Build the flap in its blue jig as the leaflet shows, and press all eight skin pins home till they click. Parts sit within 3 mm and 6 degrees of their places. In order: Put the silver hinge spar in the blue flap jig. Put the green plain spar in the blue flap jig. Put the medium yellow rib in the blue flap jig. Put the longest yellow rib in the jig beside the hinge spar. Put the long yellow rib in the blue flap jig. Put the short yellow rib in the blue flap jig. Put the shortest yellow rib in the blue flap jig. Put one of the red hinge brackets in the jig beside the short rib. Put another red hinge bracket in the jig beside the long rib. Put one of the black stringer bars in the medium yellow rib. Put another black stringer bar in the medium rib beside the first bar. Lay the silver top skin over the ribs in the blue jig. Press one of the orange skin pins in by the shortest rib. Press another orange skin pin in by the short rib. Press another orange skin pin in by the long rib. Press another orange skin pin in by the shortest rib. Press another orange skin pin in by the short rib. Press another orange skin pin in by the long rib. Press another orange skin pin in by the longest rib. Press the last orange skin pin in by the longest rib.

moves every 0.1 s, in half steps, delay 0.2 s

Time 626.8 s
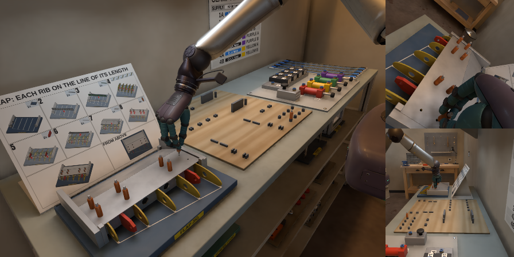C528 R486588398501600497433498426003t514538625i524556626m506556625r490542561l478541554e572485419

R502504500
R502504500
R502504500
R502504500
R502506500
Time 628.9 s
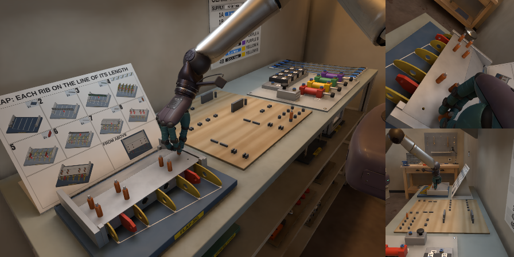C528 R485591398501600496433498426002t514539624i524555626m506556625r490542557l478542552e571487420

R504506500
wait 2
R504506500t503512496i498494498m500495498
R504508500t503513495i498493497m499494497r500501499l500500499
R504510500
Rt503513496
R504510500
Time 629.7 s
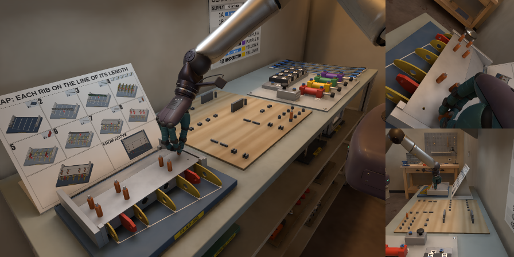C528 R485591398501600496433498426001t515539624i524555626m506556625r490543557l478542552e571487420

R504510500t502513496
hold
R504508500
R504508500
R504508500
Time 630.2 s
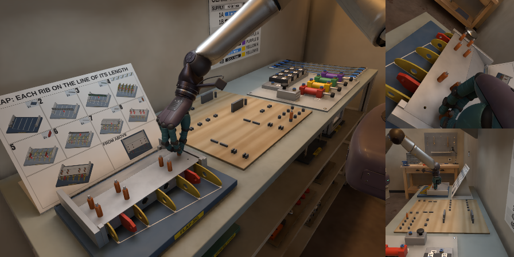C528 R486592398501600496433498426000t514540624i525555625m505555624r490543556l478542551e571488421

R504508500
hold
hold
R502504500t501507498i499496499m500497499
R504500500t500499500i500499500m500499500
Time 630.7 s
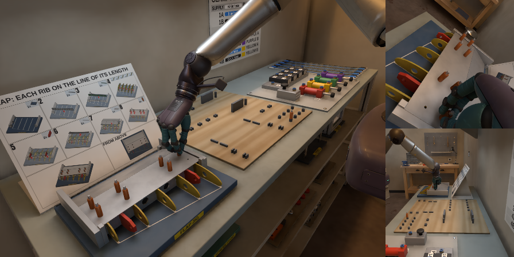C528 R486592398501600496433498426000t514540624i525555625m505555624r490543556l478542551e571488421

R502496500t500498500i500502500m500502500
R502494498t500496500i500504500m500505500
Rt500491500i501511500m500510500r500499502l500499501
Ri500510499m501511500r500500504l500500503
Rt501494500i499505500m501504501r500499504l501499503
Rr500499503l501498506
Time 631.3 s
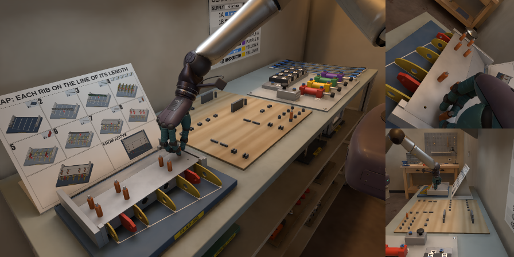C528 R486592398502600496433498426015t514533624i525563626m505563624r490542558l478541552e571488420

Ri499499500r500497504
Rr500499505l500500503
R504496500r500499503l500500502
R504490500r500500502
R504482500
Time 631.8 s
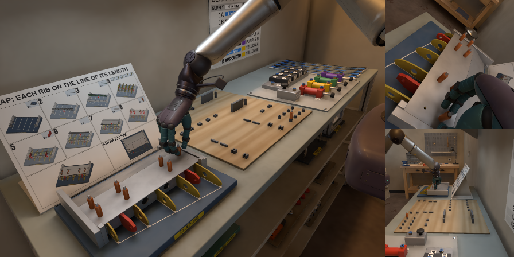C528 R486592398502600496433498426021t515529624i524565625m506565625r490540565l478539558e571487420

R502470498
R504458498
R508452502
R516448509500502500500
R539454524500506500500
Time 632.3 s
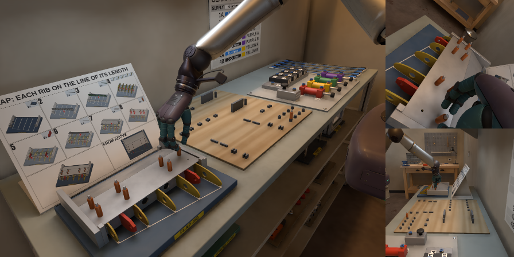C528 R486587398501600496433498426021t515529624i524565625m506565625r490540566l478539559e572485419

R560460541500510500500
R579472552500520500500
R585480558500528500500
R589492558500536500500
R589498558500540500500
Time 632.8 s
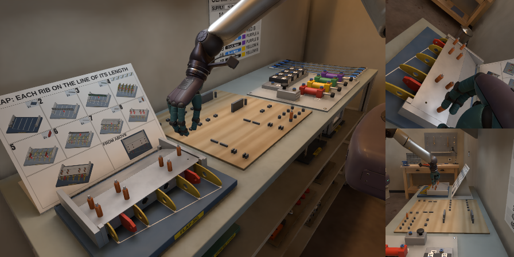C528 R495579404501600497428498431021t515529624i524565625m506565625r490540566l478539559e581478418

R591504558502542500500
R589506558502544498500
R591508556502544498500
R589508556502546498500
R589508556502546500500
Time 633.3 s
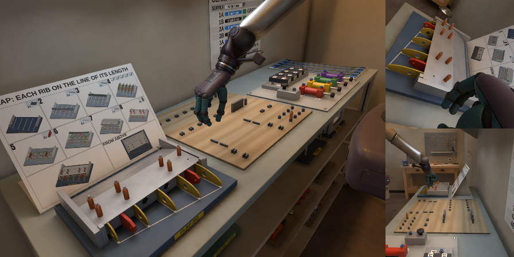C528 R512579415500600497412499452021t515529624i524565625m506565625r490540566l478539559e598472416

R587508556502546500500
R587508556502544500500
R585506556502544500500
R587506556502544500500
R587506556500546500500
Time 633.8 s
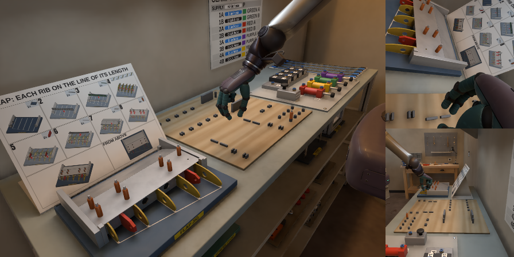C528 R527581425500600498402499478021t515529624i524565625m506565625r490540566l478539559e612468413

R589504556502546498500
R587504556502546498500
R587504556502546498500
R587504556502546500500
R587504558502544500500
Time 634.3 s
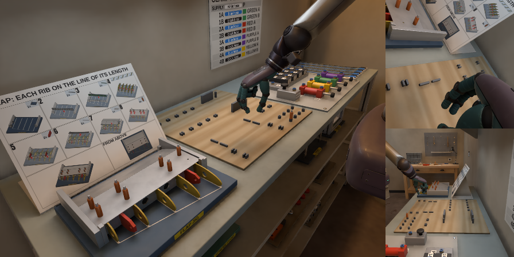C528 R545582437500600499401500512021t515529624i524565625m506565625r490540566l478539559e623466408

R585502556502544500500
R583502556500544500500
R583504556502546500500
R585506556502546498500
R587508556502544498500
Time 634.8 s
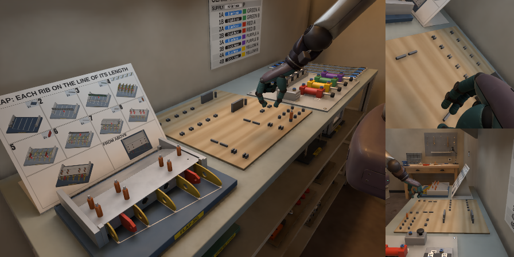C528 R562583448499600499409500541021t515529624i524565625m506565625r490540566l478539559e632465403

R585516554502536498500
R581526550502528500500
R576538548500520500500
R570544545500514500500
R554544533
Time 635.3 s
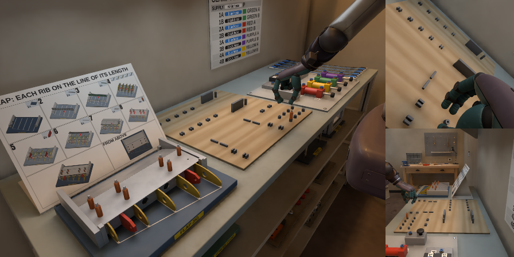C528 R578586459500600500422500563021t515529624i524565625m506565625r490540566l478539559e637466401

R533542520
R514540507502502500500
R504540502
R500538500
R498532498
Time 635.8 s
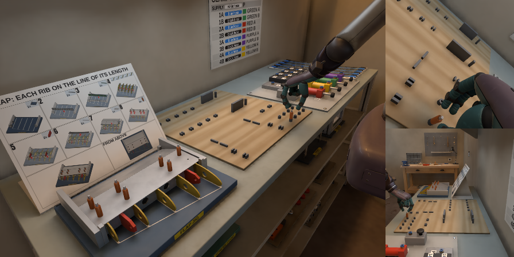C528 R586595464500600500425500566021t515529624i524565625m506565625r490540566l478539559e645474406

R500526498
R500520498
hold
hold
hold
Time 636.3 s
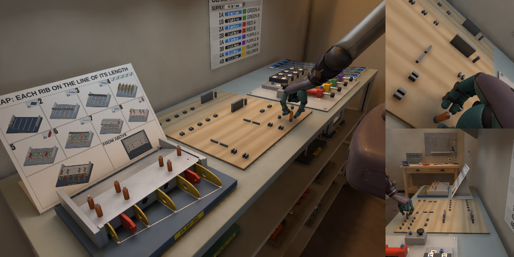C528 R586601464500600501425499567021t515529624i524565625m506565625r490540566l478539559e648479409

hold
hold
hold
R498498496
hold
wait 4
